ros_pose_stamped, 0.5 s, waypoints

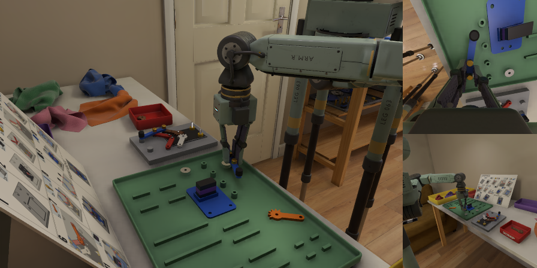R 584 -87 59, 0 0 -100, 82 -57 0, 14. Camera 1118 265 436, -68 -57 -45, -64 76 1
pose: {position: {x: 0.5840, y: -0.0874, z: 0.0590}, orientation: {x: 0.887, y: 0.463, z: 0.000, w: 0.001}}
gripper: {position: 0.0137}

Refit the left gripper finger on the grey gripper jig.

pose: {position: {x: 0.5916, y: -0.1891, z: 0.0802}, orientation: {x: 0.998, y: 0.055, z: -0.001, w: 0.000}}
gripper: {position: 0.0110}
